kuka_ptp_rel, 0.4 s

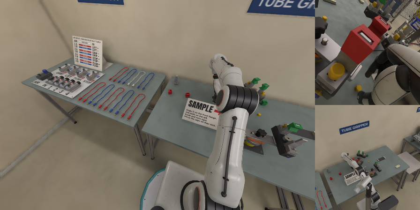R joints -6 47 57 -72 135 92, 669 -33 59, 0 0 -100, -73 -69 0, 25, tips 21 35 176, 22 99 178, 9 62 105, -14 57 94, -30 55 84. Torso joints 400. Base. Camera 15 186 643, 61 25 -76, 38 -93 0

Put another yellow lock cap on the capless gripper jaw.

PTP_REL {A1 -0.34, A2 0.75, A3 3.20, A4 4.86, A5 -6.89, A6 6.69}
GRIP(17.5)
SET_thumb({thumb_x 0.1, thumb_y -1.0, thumb_z 0.8})
SET_index({index_x -0.3, index_y 1.0, index_z 0.9})
SET_middle({middle_x 0.1, middle_y 0.3, middle_z 0.8})
SET_ring({ring_x -1.0, ring_y 0.0, ring_z 1.0})
SET_little({little_x -0.3, little_y 0.2, little_z 0.9})
